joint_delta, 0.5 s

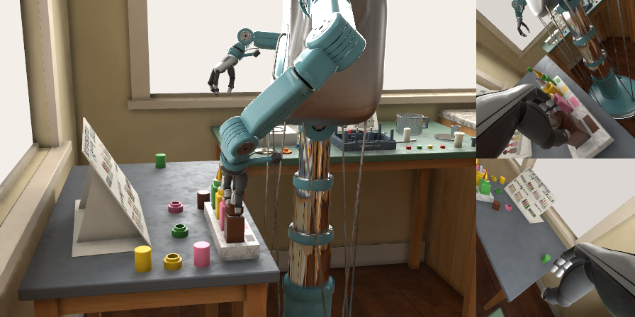R joints -37 52 35 114 80 -63 -34, 299 -448 278, 0 0 -100, 87 50 0, 35, tips 16 22 124, 21 72 126, 4 72 125. L joints -1 76 -45 89 -55 43 74, 242 408 125, 0 0 -100, -20 98 0, 34, tips 15 -22 124, 21 -71 125, 3 -71 125. Torso joints 575. Base. Camera 233 1664 588, 0 -96 -26, -100 -1 1

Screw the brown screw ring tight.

R500499500500500500499501t500499500 L674397448413291820302485t502473492i499518495m501509497
